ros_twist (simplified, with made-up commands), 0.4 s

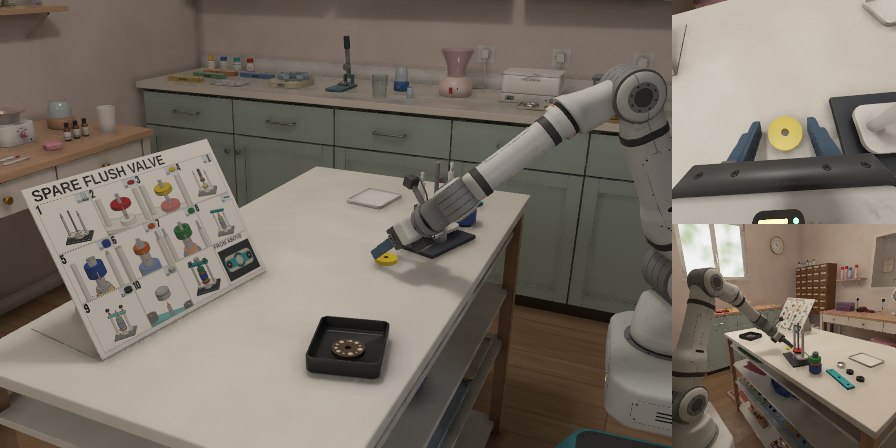R 643 135 32, 68 -29 -67, -39 -92 0, 60. Base. Camera 261 1426 597, 34 -87 -35, -93 -36 0

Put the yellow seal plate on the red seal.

twist: {linear: {x: 0.006, y: -0.006, z: -0.021}, angular: {x: 0.00, y: 0.00, z: 0.00}}
gripper: {position: 0.060}
cmd_vel: {linear: {x: 0.000, y: 0.000}, angular: {z: 0.000}}
